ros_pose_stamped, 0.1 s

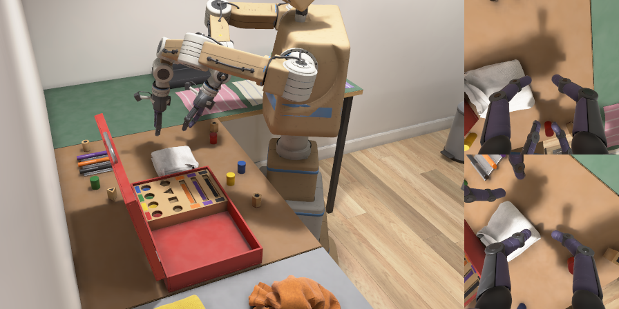R 391 7 93, 48 13 -86, -23 -93 -28, 34, tips 0 -26 146, 0 25 146. L 497 48 97, 18 -4 -98, 30 -95 9, 34, tips 0 26 146, 0 -25 147. Base. Camera 75 1399 905, 9 -83 -55, -99 -12 1
right_pose: {position: {x: 0.3905, y: 0.0066, z: 0.0932}, orientation: {x: -0.954, y: 0.149, z: -0.237, w: 0.107}}
right_gripper: {position: 0.0339}
right_thumb: {thumb_x: 0.0000, thumb_y: -0.0258, thumb_z: 0.1462}
right_index: {index_x: 0.0000, index_y: 0.0248, index_z: 0.1464}
left_pose: {position: {x: 0.4966, y: 0.0475, z: 0.0969}, orientation: {x: 0.984, y: 0.155, z: 0.084, w: 0.034}}
left_gripper: {position: 0.0339}
left_thumb: {thumb_x: 0.0000, thumb_y: 0.0255, thumb_z: 0.1461}
left_index: {index_x: 0.0000, index_y: -0.0250, index_z: 0.1466}
base: {forward: 0.0000, left: 0.0000, turn_left: 0.000}

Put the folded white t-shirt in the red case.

right_pose: {position: {x: 0.3890, y: 0.0086, z: 0.0927}, orientation: {x: -0.942, y: 0.222, z: -0.220, w: 0.124}}
right_gripper: {position: 0.0340}
right_index: {index_x: 0.0000, index_y: 0.0249, index_z: 0.1464}
left_pose: {position: {x: 0.4963, y: 0.0523, z: 0.0975}, orientation: {x: 0.983, y: 0.163, z: 0.084, w: 0.027}}
left_gripper: {position: 0.0340}
left_thumb: {thumb_x: 0.0000, thumb_y: 0.0256, thumb_z: 0.1461}
left_index: {index_x: 0.0000, index_y: -0.0251, index_z: 0.1465}
base: {forward: 0.0000, left: -0.0001, turn_left: 0.000}
